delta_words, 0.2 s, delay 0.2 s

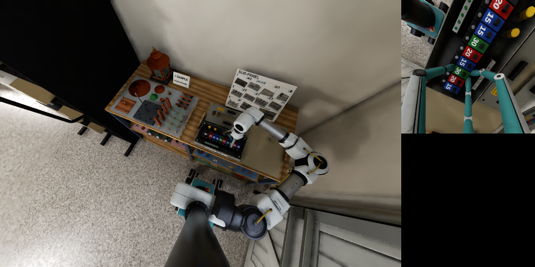R 222 907 309, 2 100 1, 38 -2 92, 30, tips 0 -43 201, 9 6 201, -9 6 200. Base. Camera 988, 0 93 37, 100 1 0

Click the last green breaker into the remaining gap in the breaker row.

R left 1 up 3 near 2 tipaway 1 close 14t500523494i492490495m507490496 B500500500
